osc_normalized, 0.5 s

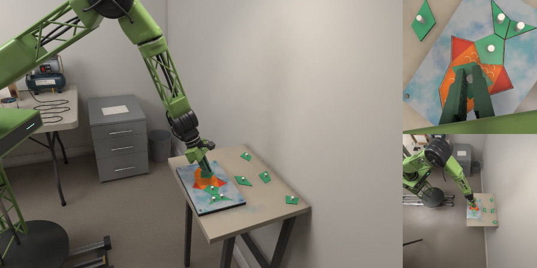R 961 24 52, 47 -17 -87, -32 -95 1, 10. Base. Camera 932 -793 695, -1 87 -49, 100 5 6

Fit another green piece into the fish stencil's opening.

[-0.134, -0.161, -0.046, -0.039, -0.112, -0.382, 0.99, 0.000, 0.000, 0.000]
